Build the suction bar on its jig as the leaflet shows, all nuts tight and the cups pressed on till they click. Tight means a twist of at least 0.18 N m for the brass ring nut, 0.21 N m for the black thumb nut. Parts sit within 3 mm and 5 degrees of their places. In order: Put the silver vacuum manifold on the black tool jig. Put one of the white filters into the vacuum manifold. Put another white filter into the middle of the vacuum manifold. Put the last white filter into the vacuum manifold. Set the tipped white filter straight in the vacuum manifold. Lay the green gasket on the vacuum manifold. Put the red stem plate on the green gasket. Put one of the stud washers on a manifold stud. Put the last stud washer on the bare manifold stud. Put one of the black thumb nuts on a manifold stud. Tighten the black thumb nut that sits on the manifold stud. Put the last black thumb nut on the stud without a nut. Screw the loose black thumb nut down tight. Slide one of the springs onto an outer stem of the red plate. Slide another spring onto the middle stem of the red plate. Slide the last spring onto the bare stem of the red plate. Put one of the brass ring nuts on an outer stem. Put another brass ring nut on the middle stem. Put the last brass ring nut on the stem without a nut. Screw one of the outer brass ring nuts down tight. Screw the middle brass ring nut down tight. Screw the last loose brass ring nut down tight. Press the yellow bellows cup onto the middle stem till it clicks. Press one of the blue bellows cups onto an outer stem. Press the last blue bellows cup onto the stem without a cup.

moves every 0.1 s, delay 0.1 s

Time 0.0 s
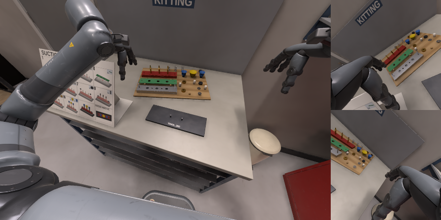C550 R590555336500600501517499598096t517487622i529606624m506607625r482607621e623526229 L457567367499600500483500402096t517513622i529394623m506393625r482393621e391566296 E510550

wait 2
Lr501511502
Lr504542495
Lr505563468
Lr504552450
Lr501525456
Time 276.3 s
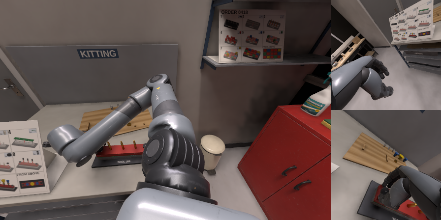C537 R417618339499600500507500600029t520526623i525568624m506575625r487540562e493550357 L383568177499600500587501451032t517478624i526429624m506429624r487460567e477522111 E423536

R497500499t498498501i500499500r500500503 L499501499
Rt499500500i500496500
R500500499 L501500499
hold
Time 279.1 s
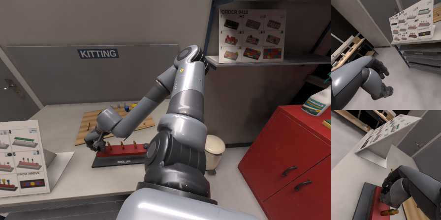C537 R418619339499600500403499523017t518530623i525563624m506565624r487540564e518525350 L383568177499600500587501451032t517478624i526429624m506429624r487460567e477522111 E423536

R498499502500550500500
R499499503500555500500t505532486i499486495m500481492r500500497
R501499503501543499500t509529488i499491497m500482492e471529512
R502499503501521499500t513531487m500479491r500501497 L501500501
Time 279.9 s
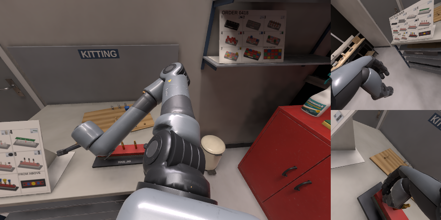C537 R417619338499600500450500587015t509531622i525558623m506568625r487541557e507539357 L383569177499600500587501451032t517478624i526429624m506429624r487460567e477522112 E423536

Rt499500500i500499500m500499500r500500501
Rt499499500i500501500m500501500r500499501
Rt500499500i500501500m500502500
Rt501499500i500503500m500502500
Rt501498500i500503500m500502500
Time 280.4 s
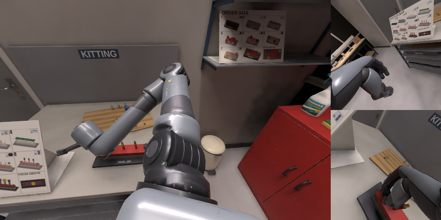C537 R417619338499600500451500587020t507528622i525559623m506570625r487541558e507539357 L383569177499600500587501451032t517478624i526429624m506429624r487460567e477522112 E423536

Rt504493500i501509500m500505499r500500503
Rt506494500i501511501m500503499r500499506
Rt506496501i501512502m500500499
Rt505499501i501506501m500497500r500500505
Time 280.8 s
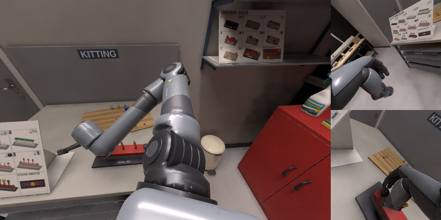C537 R417619339499600500452500587032t512522622i526569624m506574624r487540562e506539356 L383569177499600500587501451032t517478624i526429624m506429624r487460567e477522111 E423536

R499500499i500501501 L500500499
Ri500498500r500500502 L500500498
R499500499
Rr500500501
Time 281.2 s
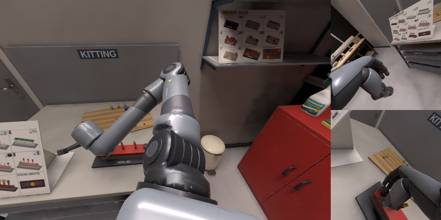C537 R417619339499600500451500587033t516522623i526572625m506571624r487540566e506539357 L383569177499600500587501451032t517478624i526429624m506429624r487460567e477522111 E423536

hold
R500496500
R500488500 L500500501
R501483504t501501500
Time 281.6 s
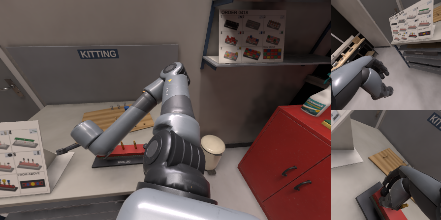C537 R417618339499600500451500587033t516522623i526571625m506571624r487540567e506539356 L383569177499600500587501451032t517478624i526429624m506429624r487460567e477522111 E423536

R503482510t501508499i500496499m500496499r500500499
R505482520t501502500i500498500m500498500r500499500
R506482533t501506499i500497499m500497499r500500499
R508484544t501513497i499493499m500494498r500500497
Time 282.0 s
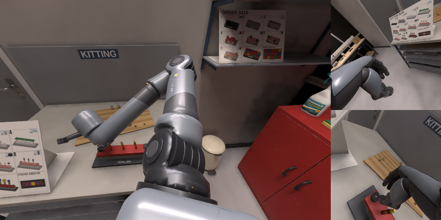C537 R419609348499600500451500587026t517526623i526569624m506569624r487540566e514530353 L383569177499600500587501451032t517478624i526429624m506429624r487460567e477522111 E423536

R509488550500501500500t500501500i500499500m500499500r500501500
R509492551t499495501i500502501m500502501r500500501
R509495552t499491502r500500502
R510498553
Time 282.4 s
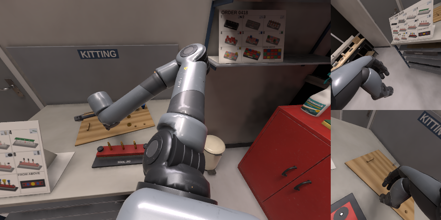C537 R422605367499600500452500588023t517528623i525568624m506568624r487540566e519524349 L383569177499600500587501451032t517478624i526429624m506429624r487460567e477522111 E423536

R510499553e505500498
R509501552
R509503552
R509508551
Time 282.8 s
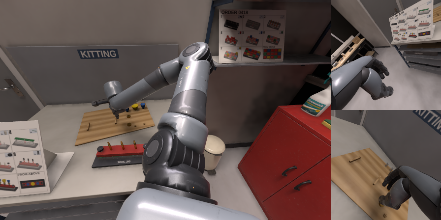C537 R426605390499600500452500588027t517525623i525569625m506569624r487540566e521523348 L383569177499600500587501451032t517478624i526429624m506429624r487460567e477522111 E423536

R509512548
R507515539
R505516526
R503512514 L500500500
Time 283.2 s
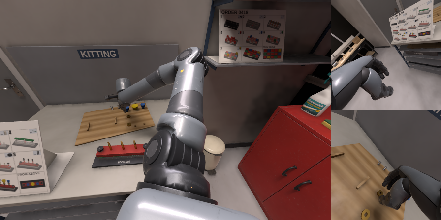C537 R429610409499600499452500588027t517525623i525569625m506569624r487540566e518526351 L383569177499600500587501451032t517478624i526429624m506429624r487460567e477522111 E423536

hold
R500501500
hold
hold
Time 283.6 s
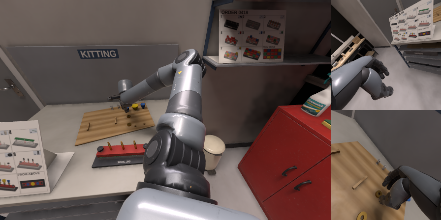C537 R430612411499600500452499588027t517525623i525569625m506569624r487540566e517528352 L383569177499600500587501451032t517478624i526429624m506429624r487460567e477522111 E423536

R500500500
B501500502
B510500510
B524500524
R495501500 B535501538
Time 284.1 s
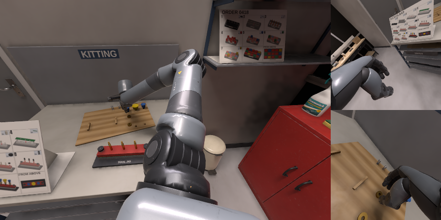C537 R429612411499600500452499588027t517525623i525569625m506569624r487540566e516528352 L383568177499600500587501451032t517478624i526429624m506429624r487460567e476522112 E423536

L492503500 B535502541
B525501530
L503499498
R511496499 L510496499
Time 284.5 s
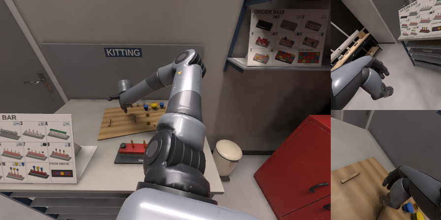C537 R430613411500600500452500588027t517525623i525569625m506569624r487540566e520528351 L383570177500600500587500451032t517478624i526429624m506429624r487460567e480522111 E423536

hold
R504499501
hold
hold
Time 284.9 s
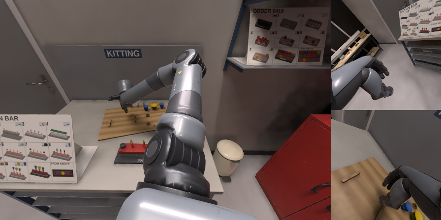C537 R429612411498600500452499588027t517525623i525569625m506569624r487540566e515528352 L382568177498600500587501451032t517478624i526429624m506429624r487460567e475522111 E423536

hold
hold
hold
hold
